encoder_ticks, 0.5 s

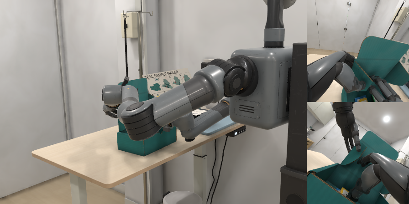R joints 56 18 -88 87 -34 -66 108, 577 174 977, 69 24 -68, 65 20 73, 96, tips 18 -13 122, 29 104 124, 6 107 124, -18 107 121. L joints 13 70 -18 116 70 -34 66, 610 236 1056, 17 -77 -62, -98 -22 1, 42, tips 17 -17 124, 26 -75 124, 6 -75 125, -15 -76 121. Torso joints 702. Base. Camera -587 1022 1392, 76 -61 -21, -63 -78 -3
2686,2254,1049,3032,1666,1299,3272,96,18,-13,122,29,104,124,6,107,124,-18,107,121,2195,2846,1842,3364,2847,1664,2798,42,17,-17,124,26,-75,124,6,-75,125,-15,-76,121,702,0,0,2048

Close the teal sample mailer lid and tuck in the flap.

2681,2246,1038,3005,1649,1306,3292,96,17,-33,112,29,105,124,6,107,124,-18,107,121,2214,2838,1833,3344,2858,1659,2785,33,16,-17,124,26,-68,124,6,-64,125,-14,-65,121,701,0,0,2048
